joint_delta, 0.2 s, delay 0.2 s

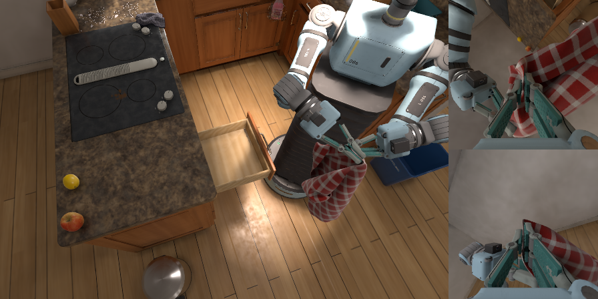R joints 69 -2 78 66 -88 -171, 556 13 1434, 34 92 -18, 68 -37 -63, 2. L joints 53 -6 109 47 -99 32, 513 5 1365, 53 -79 -31, 43 57 -71, 4. Torso joints 503. Camera 923 -159 1970, -39 -20 -90, -45 89 0

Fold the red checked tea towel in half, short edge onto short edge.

R500500500501500500498 L499499502499499500515
